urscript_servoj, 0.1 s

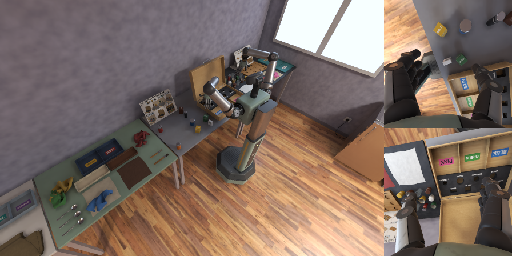R joints -20 146 27 92 -81 51 31, 499 -372 433, 0 0 -100, 0 100 0, 126, tips 0 -75 145, 23 74 147, 0 74 147, -23 74 147. L joints 151 33 -133 123 -78 37 -38, 420 267 328, -4 24 -97, 94 -31 -12, 103, tips 0 60 146, 23 -61 147, 0 -61 147, -23 -61 147. Torso joints 734. Base. Camera -627 1256 1618, 52 -40 -76, -62 -79 -1
servoj([-0.3486, 2.5558, 0.4742, 1.6132, -1.4092, 0.8942, 0.5439]) # right
rq_move(0) # right
set_thumb([0.000, -0.075, 0.145]) # right
set_index([0.023, 0.074, 0.147]) # right
set_middle([0.000, 0.074, 0.147]) # right
set_ring([-0.023, 0.074, 0.147]) # right
servoj([2.6296, 0.5767, -2.3180, 2.1539, -1.3590, 0.6451, -0.6717]) # left
rq_move(47) # left
set_thumb([0.000, 0.060, 0.146]) # left
set_index([0.023, -0.061, 0.147]) # left
set_middle([0.000, -0.061, 0.147]) # left
set_ring([-0.023, -0.061, 0.147]) # left
set_torso([0.734])
set_base([0.000, 0.000, 0.0000])

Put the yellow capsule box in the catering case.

servoj([2.6048, 0.5896, -2.3367, 2.1665, -1.3784, 0.6149, -0.5521]) # left
rq_move(44) # left
set_thumb([0.000, 0.064, 0.144]) # left
set_index([0.023, -0.061, 0.146]) # left
set_middle([0.000, -0.061, 0.146]) # left
set_ring([-0.023, -0.062, 0.146]) # left
